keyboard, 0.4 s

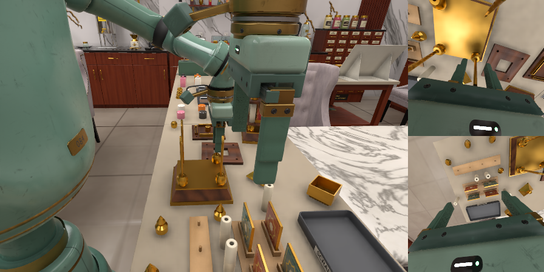R 58 129 243, 0 100 0, -7 0 100, 110. L 42 286 533, 0 100 0, -7 0 100, 40. Base. Camera 386, 1 44 90, 100 -2 0

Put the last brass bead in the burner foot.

L> r24 z5
